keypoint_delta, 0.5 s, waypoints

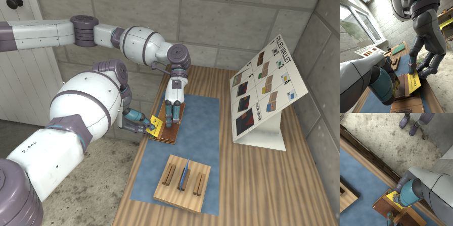R -44 601 570, 82 57 2, -57 82 6, 0, tips 20 51 153, 27 66 154, 5 66 154. L 33 590 591, -3 94 -34, -2 34 94, 0, tips 30 -55 100, 26 -60 154, 8 -54 94. Base. Camera 632, 4 67 74, 100 -5 0

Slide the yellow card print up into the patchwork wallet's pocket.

R500500500502498500497506500t503525490i501482492m501492496 L477498506499499500499499500t500500500i500500500m500500500 B499500500
